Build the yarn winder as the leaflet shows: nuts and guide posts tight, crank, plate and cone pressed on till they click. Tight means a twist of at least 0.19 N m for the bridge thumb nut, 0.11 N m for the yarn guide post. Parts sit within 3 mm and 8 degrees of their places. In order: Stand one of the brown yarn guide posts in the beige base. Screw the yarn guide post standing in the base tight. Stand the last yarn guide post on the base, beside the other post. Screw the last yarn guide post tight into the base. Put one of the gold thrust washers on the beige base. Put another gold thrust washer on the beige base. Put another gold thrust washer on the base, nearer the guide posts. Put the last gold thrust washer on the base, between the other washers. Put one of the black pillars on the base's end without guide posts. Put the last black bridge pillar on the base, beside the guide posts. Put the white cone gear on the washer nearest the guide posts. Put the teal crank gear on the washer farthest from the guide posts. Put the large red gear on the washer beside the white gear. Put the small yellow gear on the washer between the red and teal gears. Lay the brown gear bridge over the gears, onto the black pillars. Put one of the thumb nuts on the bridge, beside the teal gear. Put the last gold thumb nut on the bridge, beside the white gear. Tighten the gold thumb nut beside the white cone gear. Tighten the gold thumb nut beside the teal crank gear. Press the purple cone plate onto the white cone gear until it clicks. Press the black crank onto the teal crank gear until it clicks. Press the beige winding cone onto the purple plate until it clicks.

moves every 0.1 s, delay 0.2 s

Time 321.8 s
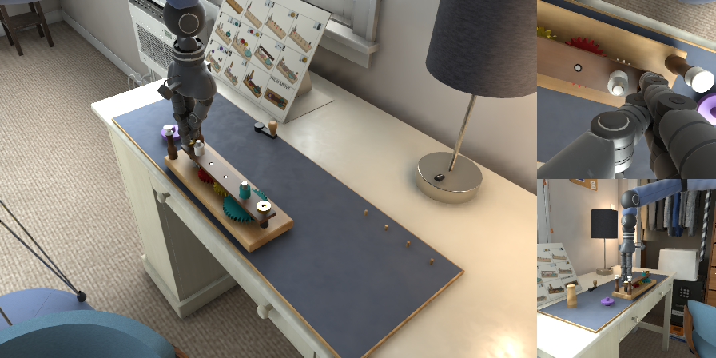C541 R461643450497600502424497564000t500520677i515523691m485526691e484513353

Rt500522486i500491498
R498516501498503496500t500523485i500490498
R496517500497516496500i500492499
R494517497496529497500t500524485i500492499
R493517497496536497500t500523485e503511512
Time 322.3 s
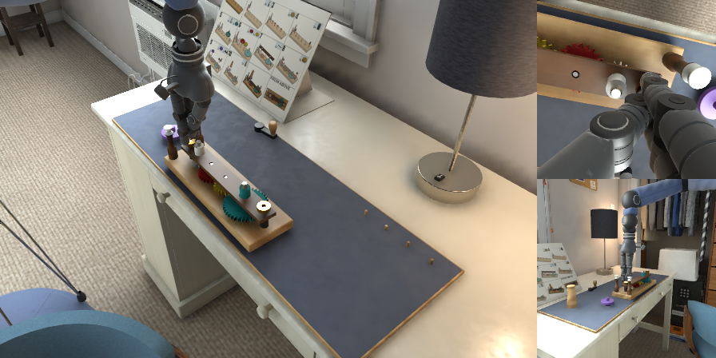C541 R460643450497600503428496569000t500520677i515523691m485526691e484513351

R494517497496535497500t500523485
R497517499495523497500t500522486
Rt500523485
Rt500521486
Rt500522486m500487498
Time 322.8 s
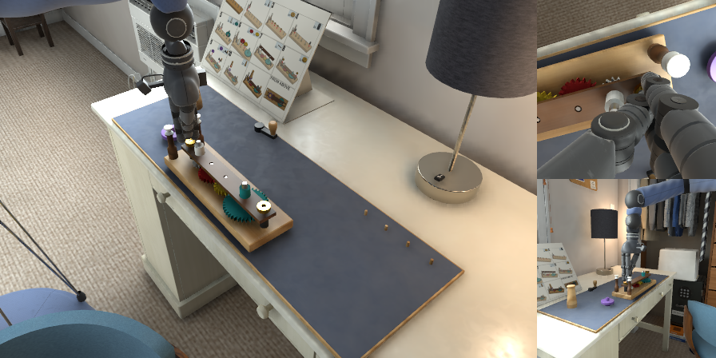C541 R457643449499600505468495595000t500521677i515525691m485526691e484516349

R503516500t500521486m500485498
R503510500494501499500t500523485m500484497
R503504500494499499500t500522486m500482497
R503499500495497498500t500523485m500480496
R501494500496497498500t500522486m500483497
R499491500497497499500m500488498
